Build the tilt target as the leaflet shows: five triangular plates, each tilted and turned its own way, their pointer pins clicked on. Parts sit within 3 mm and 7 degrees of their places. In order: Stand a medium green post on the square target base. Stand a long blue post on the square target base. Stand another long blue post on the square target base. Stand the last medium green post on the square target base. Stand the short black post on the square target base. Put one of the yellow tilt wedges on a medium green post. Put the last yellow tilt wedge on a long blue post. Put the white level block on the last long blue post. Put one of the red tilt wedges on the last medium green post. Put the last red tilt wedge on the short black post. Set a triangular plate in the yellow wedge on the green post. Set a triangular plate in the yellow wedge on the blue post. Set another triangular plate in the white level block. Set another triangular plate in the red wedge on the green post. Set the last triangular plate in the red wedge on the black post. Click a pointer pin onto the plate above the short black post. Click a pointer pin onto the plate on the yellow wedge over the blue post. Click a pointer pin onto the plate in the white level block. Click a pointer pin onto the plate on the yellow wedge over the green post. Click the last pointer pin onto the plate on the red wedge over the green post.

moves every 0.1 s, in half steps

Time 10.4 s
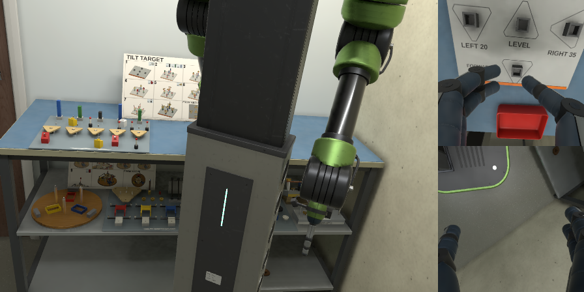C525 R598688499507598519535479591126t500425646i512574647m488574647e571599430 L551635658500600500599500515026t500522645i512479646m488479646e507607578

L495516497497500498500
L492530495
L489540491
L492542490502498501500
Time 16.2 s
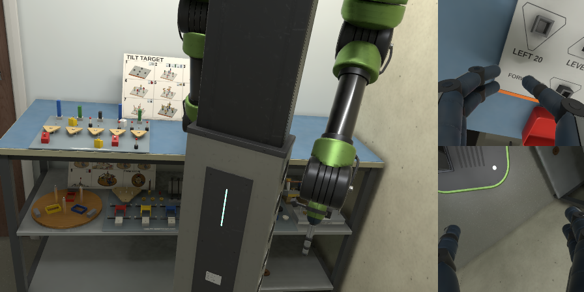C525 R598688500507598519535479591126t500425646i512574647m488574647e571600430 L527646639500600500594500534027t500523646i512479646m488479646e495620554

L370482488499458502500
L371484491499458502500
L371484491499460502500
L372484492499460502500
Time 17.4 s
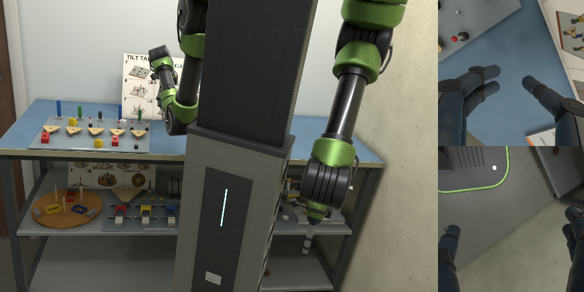C525 R598688500507598519535479591126t500425646i512574647m488574647e571600430 L455639636501600499542500591027t500523646i512479646m488479646e481620550

L374490505501462503500
L381492505501470503500
L394496506502478501500
L416502506
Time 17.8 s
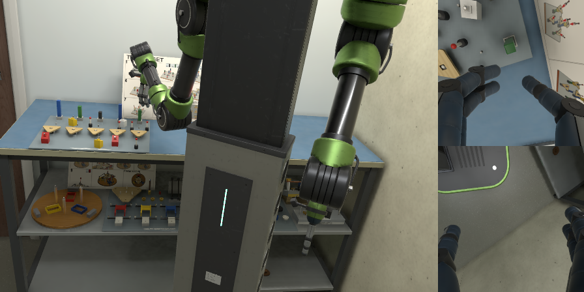C525 R597688500507598519535479591126t500425646i512574647m488574647e571600430 L435638637501600500525500597027t500523646i512479646m488479646e474618554

L439506506
L467506503
L486502500
hold
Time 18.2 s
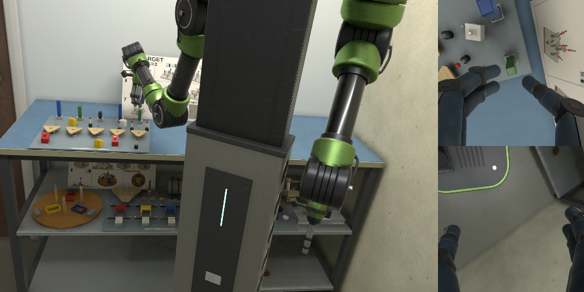C525 R597688500507598519535479591126t500425646i512574647m488574647e571600430 L428639638501600500524500597027t500523646i512479646m488479646e470617556

hold
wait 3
L504498500
hold
hold
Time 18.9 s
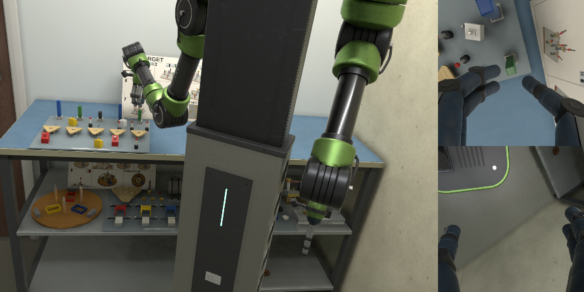C525 R597688500507598519535479591126t500425646i512574647m488574647e571600430 L428639638500600500524500597027t500523646i512479646m488479646e470617556

hold
hold
L503514499
L503528502
L503544502
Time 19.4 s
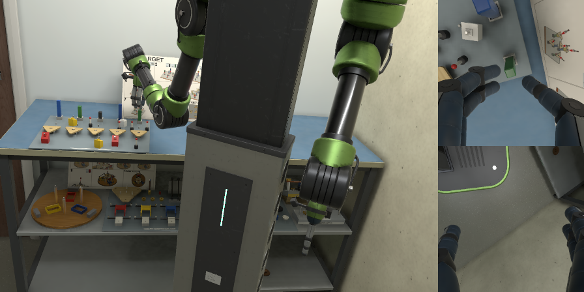C525 R597688500507598519535479591126t500425646i512574647m488574647e571600430 L429641638500600500524500597027t500523646i512479646m488479646e471617556

L502546501
L501540498
L501526498
hold
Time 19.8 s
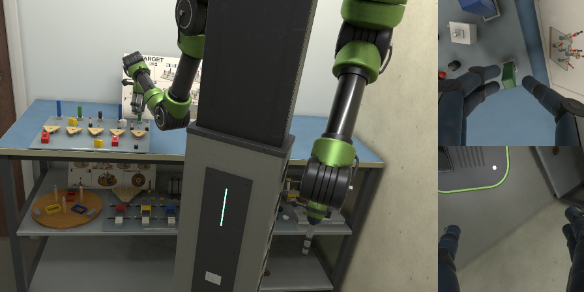C525 R597688500507598519535479591126t500425646i512574647m488574647e571600430 L429648639500600500524500597027t500523646i512479646m488479646e472618554

hold
hold
Lt500496500i500504500m500504500
Lt500489500i500511500m500511500
Lt500496499i500502499m500502499
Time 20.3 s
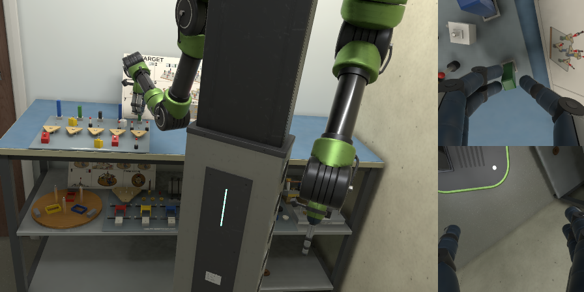C525 R597688500507598519535479591126t500425646i512574647m488574647e571600430 L429649639500600500524500597016t500517646i512484647m488484647e472618554

Lt500498500i500502500m500502500
Lt500499500i500501500m500501500
Lt500495499i500504500m500504500
Lt500497500i500502500m500502500
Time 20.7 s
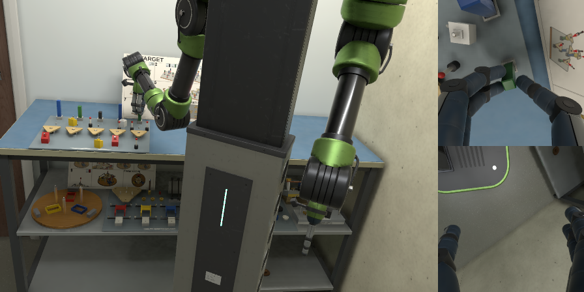C525 R597688500507598519535479591126t500425646i512574647m488574647e571600430 L429649639500600500524500597011t500514645i512486646m488486646e472618554

Li500502500m500502500
Lt500497499i500502499m500502499
Lt500494497i500504498m500505498
Lt500496499i500503499m500503499
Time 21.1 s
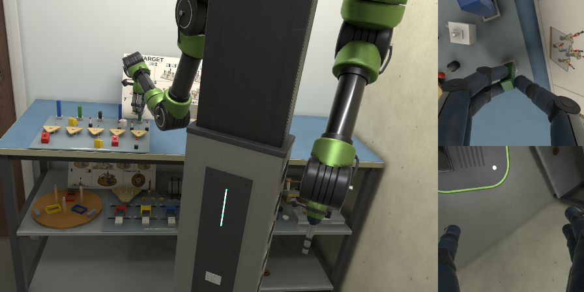C525 R597688500507598519535479591126t500425646i512574647m488574647e571600430 L429649639500600500524500597008t500512644i512488645m488487646e472618554

hold
Lm500504499
Lt500496498i500502499m500505498
hold
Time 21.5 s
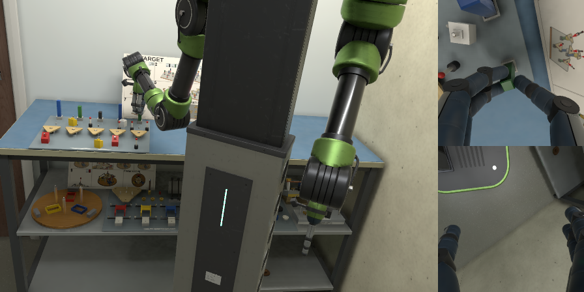C525 R597688500507598519535479591126t500425646i512574647m488574647e571600430 L429649639500600500524500597007t500512645i512489645m488487646e472618554

Lt500495498i500503499m500506498
hold
L501488498t500495498
L503472499m500506498
L504448500
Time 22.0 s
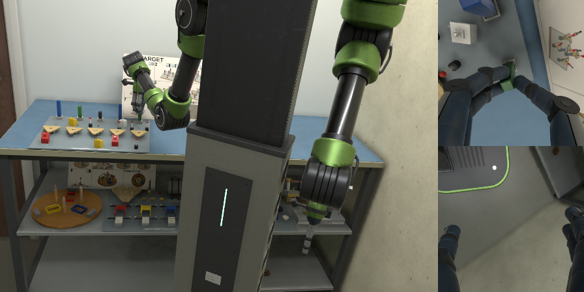C525 R597688500507598519535479591126t500425646i512574647m488574647e571600430 L429648639500600500524500597006t500512644i512489645m488487646e472618554

L515434502500502500500t500494498i500503499m500507498
L552440507500508500500
L592456516498516499500
L623474519498528499500m500508497
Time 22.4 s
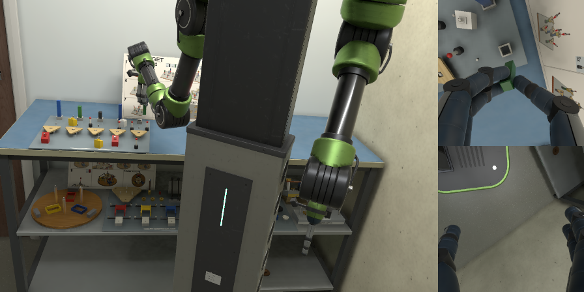C525 R597688500508598519535479591126t500425646i512574647m488574647e571600430 L436638640500600500528500596006t500511644i512490645m488487646e473617557

L634484521498538499500
L637490519500544500500t500494498i500504499
L636492518500546500500t500493497
L636494518501548498500
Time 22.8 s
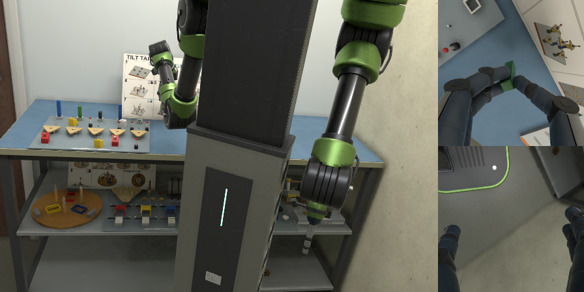C525 R598688500507598519535479591126t500425646i512574647m488574647e571600430 L460635644500600499551501586005t500511644i512490645m488487646e479618558

L634496517499548497500m500509497
L637496516499548497500
L638496514499548497500
L638496514501548498500
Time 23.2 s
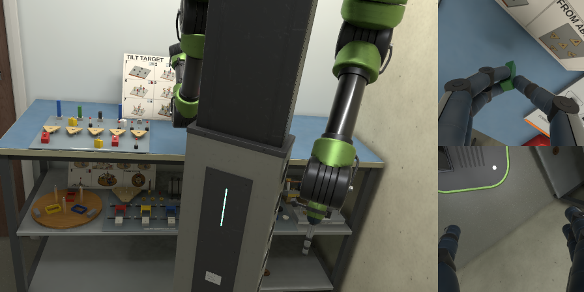C525 R598688500507598519535479591126t500425646i512574647m488574647e571600430 L484635648500600499574501568005t500511644i512490645m488487646e484617561

L636498513501548498500
L636498513501548498500
L636498513499548497500
L637498512498548499500
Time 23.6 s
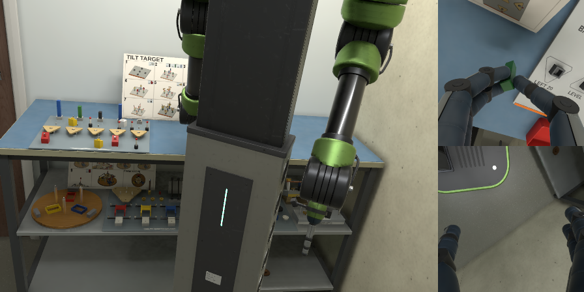C525 R598688500507598519535479591126t500425646i512574647m488574647e571600430 L508635651500600499590500543005t500511644i512490645m488487646e491615566

L637498512500548500500
L638498510501548498500
L637500509501548498500
L637500509501546498500
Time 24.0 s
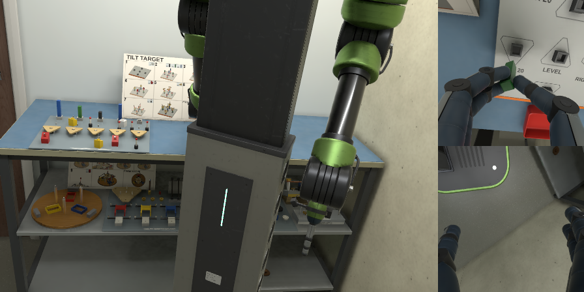C525 R598688500507598519535479591126t500425646i512574647m488574647e571600430 L532635654499600499599501515005t500511644i512490645m488487646e499611573

L634500509501546498500
L635500508501546498500
L633502507501546498500
L624504506501538498500
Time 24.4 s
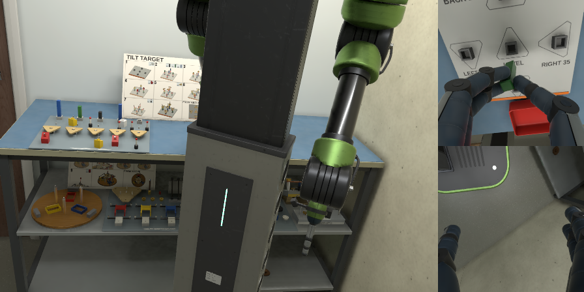C525 R598689500507598519535479591126t500425646i512574647m488574647e571600430 L556636656499600499599501487005t500511644i512490645m488487646e510604581

L613506505501528498500
L588510504501518498500
L563512505
L534510503501504498500
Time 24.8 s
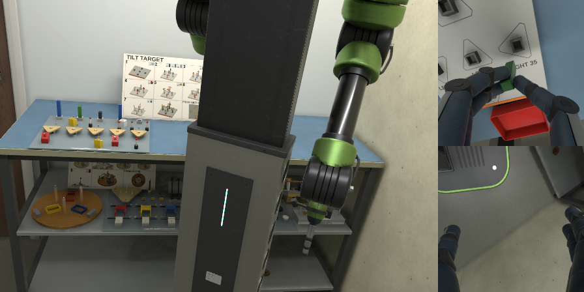C525 R598689500507598519535479591126t500425646i512574647m488574647e571599430 L572637657499600499596501473005t500511644i512490645m488487646e519597586

Lt500494498i500503499m500510496
hold
hold
hold
